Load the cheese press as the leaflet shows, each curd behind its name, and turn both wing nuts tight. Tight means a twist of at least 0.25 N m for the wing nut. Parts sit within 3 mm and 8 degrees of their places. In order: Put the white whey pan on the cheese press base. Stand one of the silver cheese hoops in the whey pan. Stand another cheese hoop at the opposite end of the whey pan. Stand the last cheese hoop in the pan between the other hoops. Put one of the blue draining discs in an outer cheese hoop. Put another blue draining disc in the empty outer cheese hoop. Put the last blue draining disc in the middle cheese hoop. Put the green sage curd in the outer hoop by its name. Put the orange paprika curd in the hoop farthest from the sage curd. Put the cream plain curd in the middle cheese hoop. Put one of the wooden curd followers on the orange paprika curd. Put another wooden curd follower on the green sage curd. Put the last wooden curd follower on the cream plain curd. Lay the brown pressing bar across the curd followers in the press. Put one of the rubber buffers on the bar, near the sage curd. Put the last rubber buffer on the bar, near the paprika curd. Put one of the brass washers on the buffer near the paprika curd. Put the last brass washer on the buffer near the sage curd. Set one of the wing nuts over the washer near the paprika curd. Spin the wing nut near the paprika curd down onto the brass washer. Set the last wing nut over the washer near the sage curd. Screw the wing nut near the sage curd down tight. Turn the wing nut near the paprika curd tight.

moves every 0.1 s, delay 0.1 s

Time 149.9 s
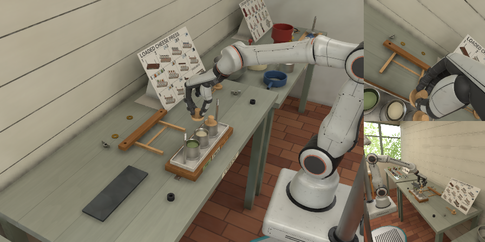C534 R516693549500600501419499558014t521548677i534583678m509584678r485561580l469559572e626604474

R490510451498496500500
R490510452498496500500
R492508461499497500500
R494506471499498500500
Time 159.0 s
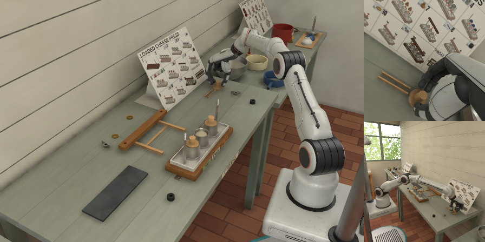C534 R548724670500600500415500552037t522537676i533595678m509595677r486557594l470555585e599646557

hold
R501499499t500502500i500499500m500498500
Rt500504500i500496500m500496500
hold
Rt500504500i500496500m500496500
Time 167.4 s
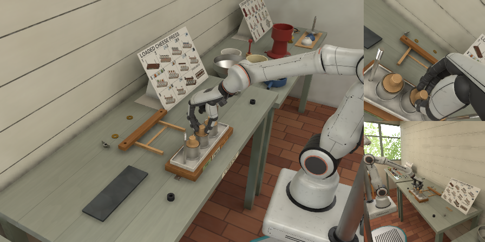C534 R520704540500600502415499552019t521545677i534585678m509586678r486561579l469559572e632605471

Rt500489500i500512500m500513500r500497509l501497508
Rt500492500m500510500r500499507l500498505
Rt500496500i500506500r500499504l501497505
Rr500500503l501498504
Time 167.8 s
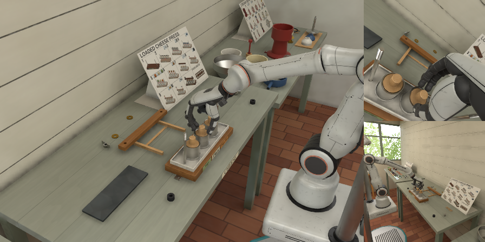C534 R520704540500600502415499552042t521535677i534598678m509599678r486558587l469557578e632605471

Rr500501504
R501493500r500500503
R501480500r500500503l500500502
R493473504
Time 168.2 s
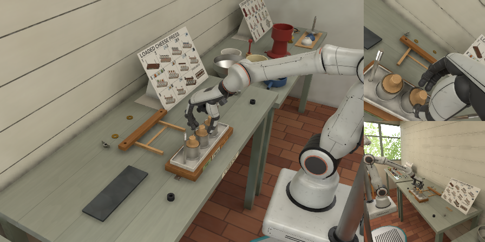C534 R520702540500600502415499552044t521534677i534599678m509599678r486558591l470555582e632605471

R478475512r500499502l500501502
R464483519r500499502
R456492524499499500500
R452499525
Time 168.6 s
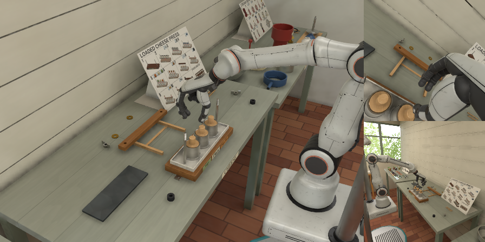C534 R512693545500600502415499552044t521534677i534599678m509599678r486557593l469555584e626604475

R451503526500499501500
R451506526500499501500
R453512525
R455519524
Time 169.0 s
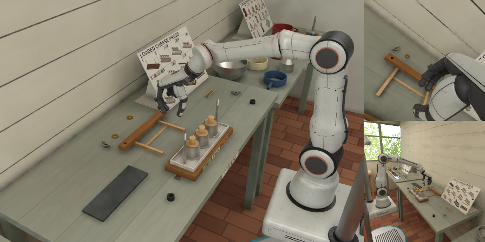C534 R491694556501600500414501551044t521534677i534599678m509599678r486557594l469555585e605604488

R458525522501499502500
R460529521
R463531520
R468529517500500502500
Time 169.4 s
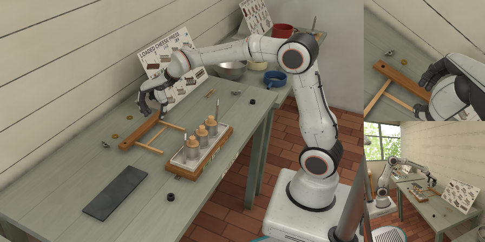C534 R470706567502600500413502550044t521534677i534599678m509599678r486557594l469555585e586610500

R475524513
R484515509
R494506504
hold
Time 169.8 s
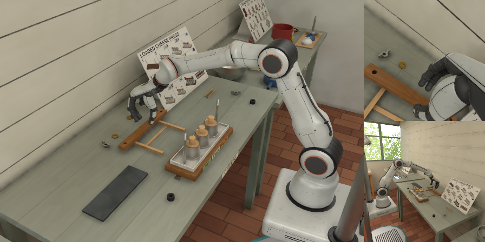C534 R460715572501600499413502550044t521534677i534599678m509599678r486557594l469555585e574617508

hold
hold
hold
R501506499
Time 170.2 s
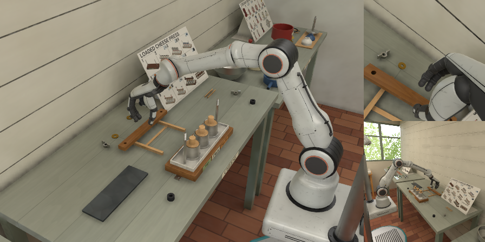C534 R460715572500600500413500550044t521534677i534599678m509599678r486557594l469555585e574617508

R502514498
R502519498
R501518499
R501514500
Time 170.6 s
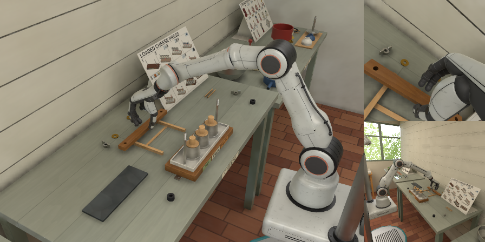C534 R461722572500600500413500550044t521534677i534599678m509599678r486557594l469555585e573618508

R501510500
hold
R501500500
hold
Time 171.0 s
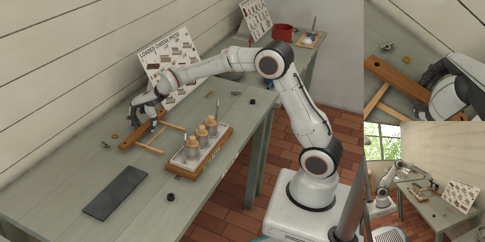C534 R461725572500600500413500550044t521534677i534599678m509599678r486557594l469555585e572619509

hold
hold
hold
R501498499
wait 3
Rt500503500i500498500m500497500
Rt500505500i500496500m500495500
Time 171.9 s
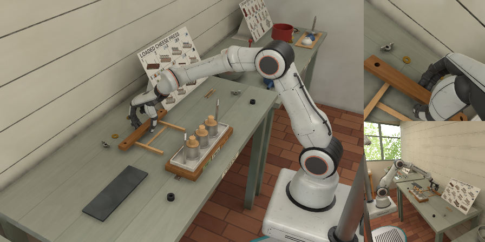C534 R461725572500600500413500550044t521534677i534599678m509599678r486557594l469555585e572619509

Rt500505500m500495500
Rt500505500i500496500m500495500
Rt500504500i500496500m500499500
Rt500504500i500496500m500501500
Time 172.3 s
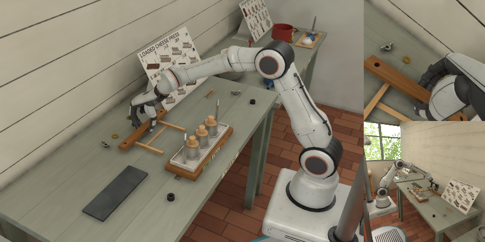C534 R461725572500600500413500550035t521539677i534595678m509595678r486557594l469555585e572619509

Rt500500499i500501500m500499499
Rt501510497i499496499m500494498r500500498l501500498
Rt502520494i498491497m499489496r500500496l501501496
Rt503527492i498487496m499487495r500500496
Rr500500496l501501496
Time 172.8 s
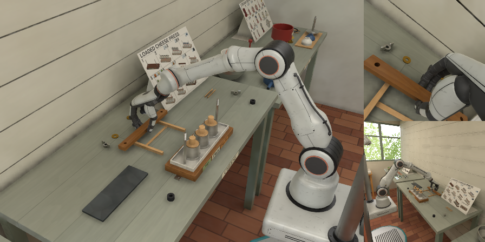C534 R461725572500600500413500550029t521542676i533593677m509592677r486557591l470556582e572619509

R501497500t502525492r500500496l501501497
R502487500r500500496l501501497
R504474499r499501496l500501497
R510462495r499501496l500500497
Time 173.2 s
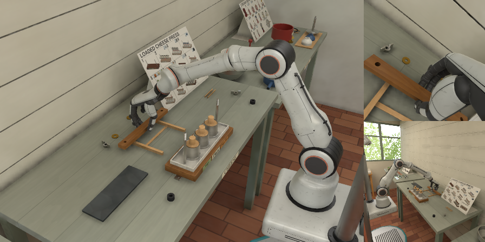C534 R461722572500600500413500550028t521543676i533592677m509592677r486557586l470557578e573618508

R516457492r500501496l500501497
R520454491
R521453491r500501497l500501497
R521453490
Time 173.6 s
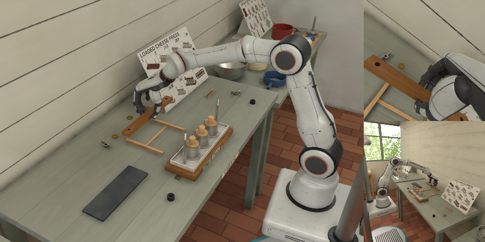C534 R468704568499600500413499550028t521543676i533592677m509592677r486558582l470559574e582612503

R521453490r499502498
R521454491
R523457490
R531470485
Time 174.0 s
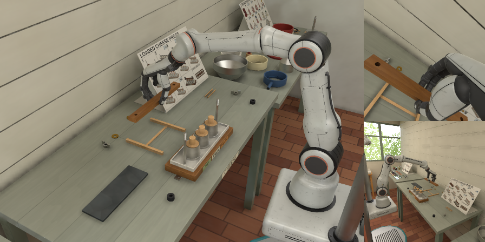C534 R476684564499600501413499550028t521543676i533592677m509592677r486560580l469559572e593607496

R540485479
R544496477
R546499476
R546501476
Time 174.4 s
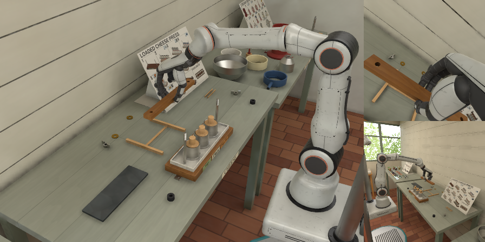C534 R493678555499600500413499550028t521543676i533592677m509592677r486560580l469559572e608603487

R545503476
R544506477
R541506479
R533505483
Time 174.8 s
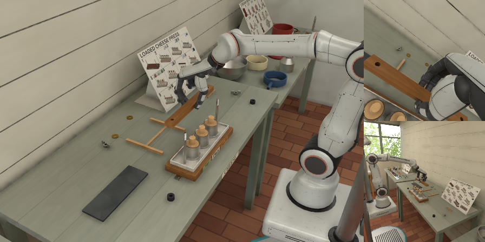C534 R512680545498600501413498550028t521543676i533592677m509592677r486560580l469559572e626604475

R525504487
R513503493
R504501498
hold
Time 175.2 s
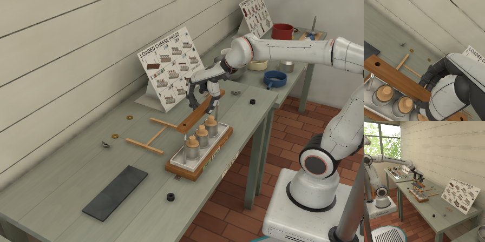C534 R520681540499600500413499550028t521543676i533592677m509592677r486560580l469559572e635606468

hold
Rt501524493r500502499
hold
hold
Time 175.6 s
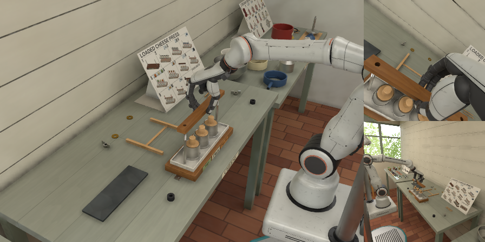C534 R520682541500600500413500550028t521543676i533592677m509592677r486561579l469559572e635606468

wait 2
R500501500
R500503500
R501505500
R501505499
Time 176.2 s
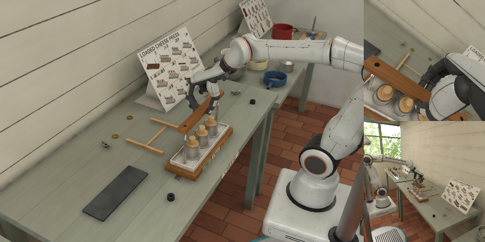C534 R520682540500600500413500550028t521543676i533592677m509592677r486561579l469559572e635606468

R500505499
R500504500
R500504501
R501504500
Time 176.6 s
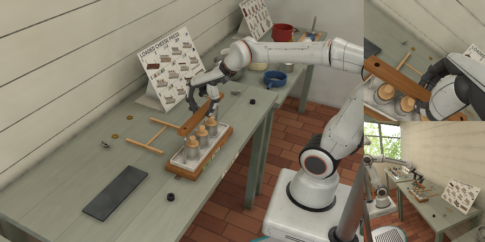C534 R520685540500600500413500550028t521543676i533592677m509592677r486561579l469559572e635606468

R501505500
R500505500
R500505500
R500505500
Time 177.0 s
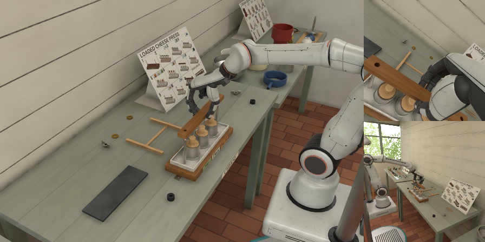C534 R520687540500600500413500550028t521543676i533592677m509592677r486561579l469559572e634606469

R501505500
R501505500
R500504500
R500504501
